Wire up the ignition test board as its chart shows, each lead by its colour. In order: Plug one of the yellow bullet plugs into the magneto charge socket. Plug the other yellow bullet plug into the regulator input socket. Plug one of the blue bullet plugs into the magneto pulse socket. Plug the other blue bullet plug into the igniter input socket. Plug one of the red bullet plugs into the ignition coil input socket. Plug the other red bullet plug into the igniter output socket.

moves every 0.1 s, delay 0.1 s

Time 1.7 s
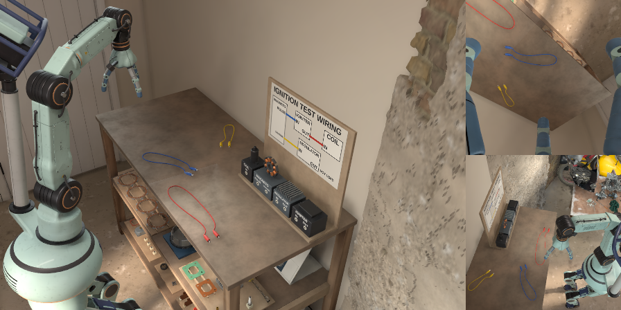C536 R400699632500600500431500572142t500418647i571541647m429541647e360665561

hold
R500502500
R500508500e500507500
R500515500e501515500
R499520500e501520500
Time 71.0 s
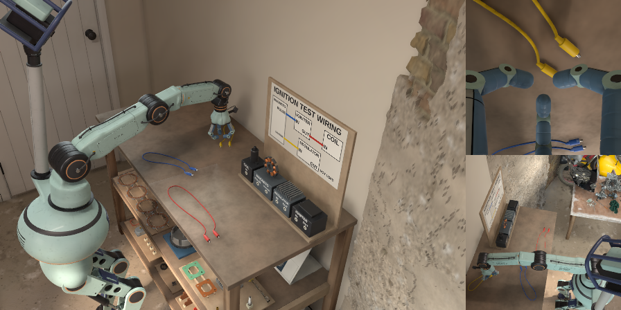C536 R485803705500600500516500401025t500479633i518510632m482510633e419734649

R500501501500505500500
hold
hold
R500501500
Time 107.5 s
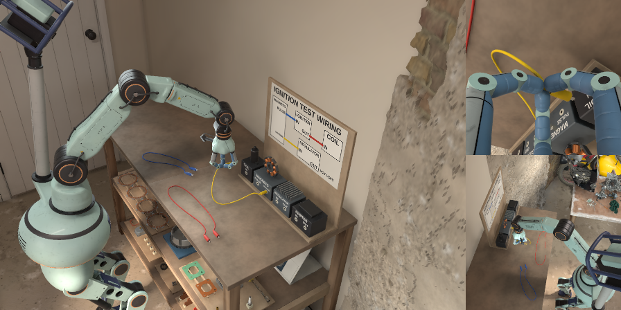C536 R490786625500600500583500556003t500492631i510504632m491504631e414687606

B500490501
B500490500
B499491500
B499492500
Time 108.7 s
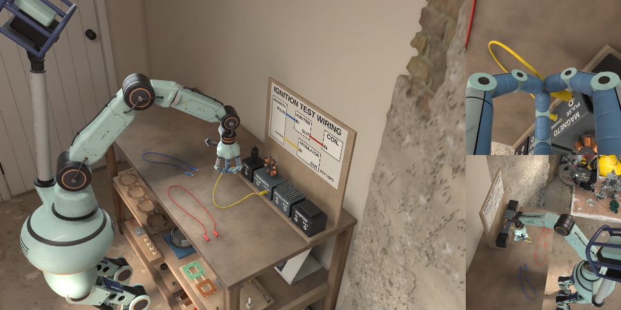C536 R494786618500600500583500556003t500492631i510504632m491504631e418687598

B500495500
B500494500
B499492500
B499491500
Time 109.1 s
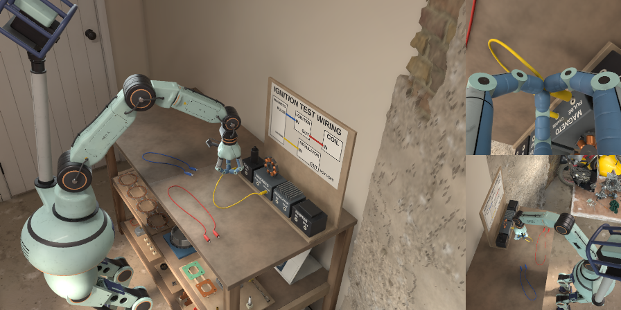C536 R495786617500600500583500556003t500492631i510504632m491504631e419687597

B500490500
B500490500
B500490501
B500490501
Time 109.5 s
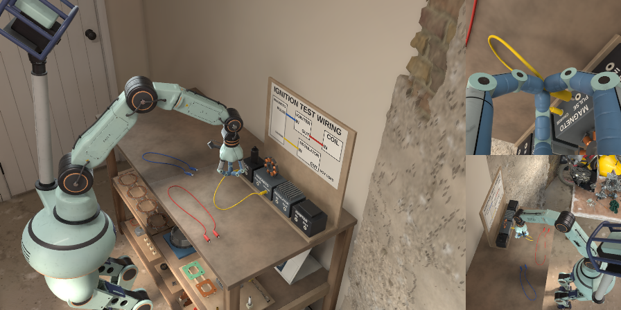C536 R498786613500600500583500556003t500492631i510504632m491504631e422687592

B500490500
B499491500
B499492500
B500493500
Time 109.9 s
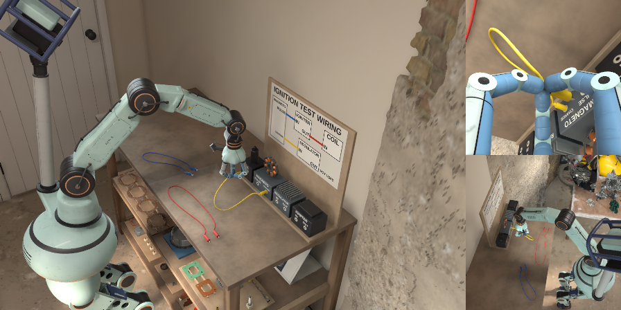C536 R500786609500600500583500556003t500492631i510504632m491504631e424687590

B500494500
B500496500
B500498500
hold
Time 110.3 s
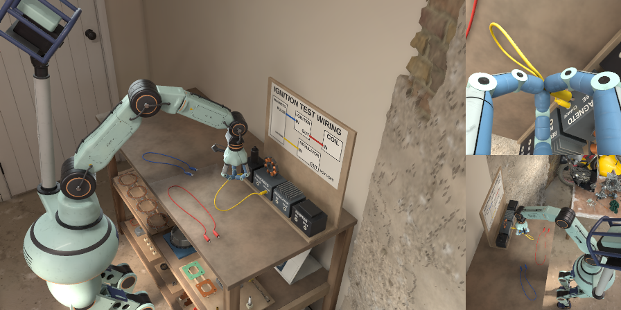C536 R501786607500600500583500556003t500492631i510504632m491504631e425687587

B500499500
B500497500
B500496500
B500495500
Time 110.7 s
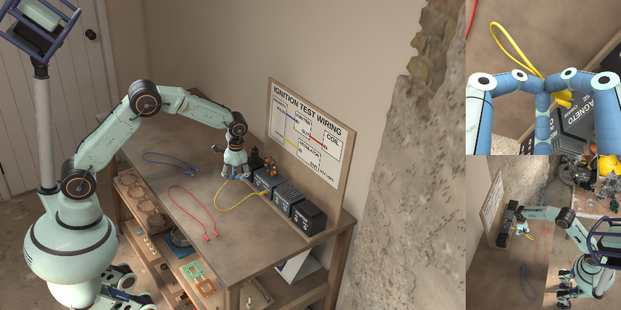C536 R502786607500600500583500556003t500492631i510504632m491504631e426687587

B500493500
B499492500
B499491500
B500490500
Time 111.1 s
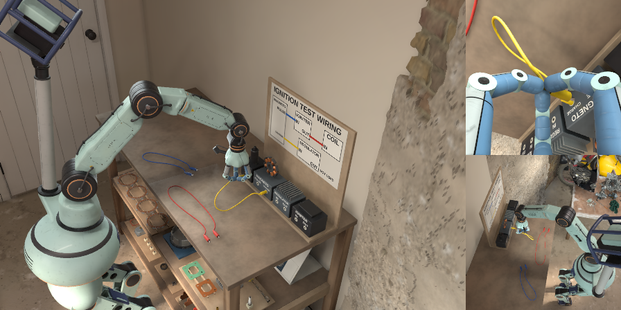C536 R503786604500600500583500556003t500492631i510504632m491504631e427687585

B500490501
B500490501
B500490500
B499490500
